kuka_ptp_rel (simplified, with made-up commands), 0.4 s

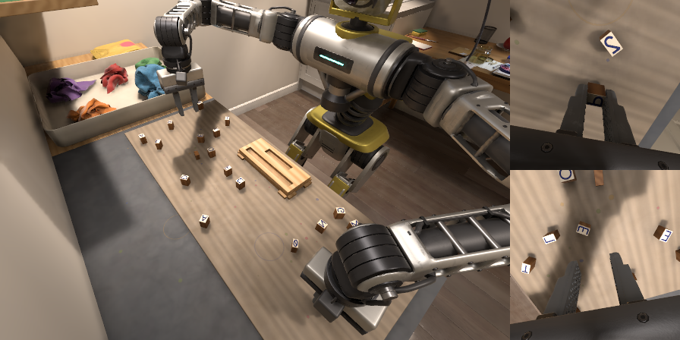R joints 103 58 -96 110 -81 93 -31, 414 -250 126, 0 0 -100, 99 -13 0, 35. L joints 87 62 -91 92 89 -86 36, 468 348 47, 1 0 -100, -11 99 0, 19. Torso joints 328. Base. Camera 640 348 513, -43 -53 -73, -78 62 2

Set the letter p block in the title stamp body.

R: PTP_REL {A1 -0.28, A2 0.05, A3 -0.17, A4 0.10, A5 -0.28, A6 -0.35, A7 0.01}
L: PTP_REL {A1 4.60, A2 -0.68, A3 1.48, A4 3.98, A5 2.46, A6 -5.27, A7 -0.18}
L: GRIP(0.0)
SET_torso({t1 2.8})
